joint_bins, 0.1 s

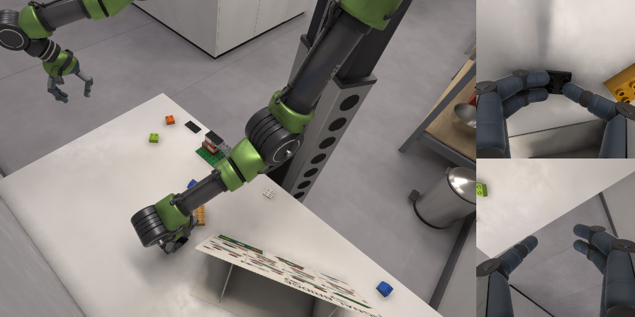R joints 0 51 24 -1 -116 -1, 645 -227 963, -1 0 -100, 100 1 -1, 46, tips 0 -33 146, 12 31 146, -12 31 146. L joints 10 13 54 12 -105 17, 430 260 767, 0 0 -100, -88 -47 0, 15, tips 0 16 129, 12 -16 131, -12 -16 131. Torso joints 776. Base. Camera 464 594 1629, -28 -53 -80, -94 34 11

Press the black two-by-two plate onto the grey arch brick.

128 126 131 128 126 128 94 128 128 128 128 128 128 128 128 128 127 123 141 128 123 130 0 128 127 128 128 128 128 128 128 128 128 128 128 128
